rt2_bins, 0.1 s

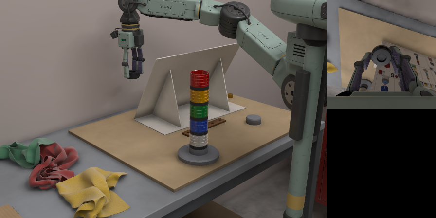R 791 281 208, 1 0 -100, 47 -88 0, 54. Base. Camera -564 902 613, 82 -45 -35, -49 -87 -2

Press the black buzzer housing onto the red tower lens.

0 114 134 137 128 128 128 161 128 128 128
